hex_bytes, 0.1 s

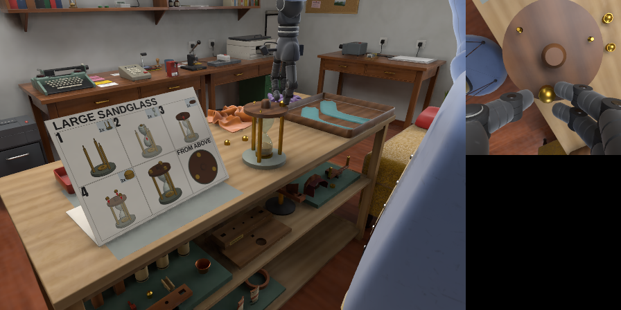R 161 264 969, 0 100 0, -20 0 98, 25, tips 0 -24 177, 15 23 178, -15 23 178. Base. Camera 493, 0 44 90, 100 1 0

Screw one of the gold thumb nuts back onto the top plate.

7FC80B8218018027CCD53800800800800800800800800800800800800
